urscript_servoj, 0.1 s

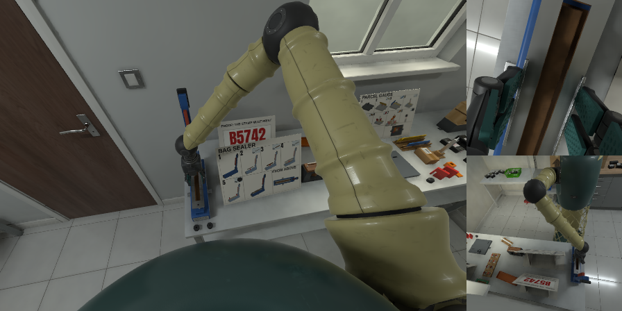R joints 112 -1 39 103 -70 -38 80, 632 104 119, 0 0 -100, 6 -100 0, 54. Torso joints 805. Base. Head -8 49. Camera 128 -10 850, 65 -9 -76, -13 -99 0
servoj([1.9610, -0.0123, 0.6742, 1.7998, -1.2240, -0.6567, 1.3899])
rq_move(133)
set_torso([0.805])
set_base([0.000, 0.000, 0.0000])
set_head([-0.1321, 0.8564])

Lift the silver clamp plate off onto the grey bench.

servoj([1.9686, -0.0081, 0.6796, 1.8030, -1.2143, -0.6636, 1.3823])
rq_move(155)
set_torso([0.802])
set_base([0.000, 0.000, -0.0003])
set_head([-0.1342, 0.8541])
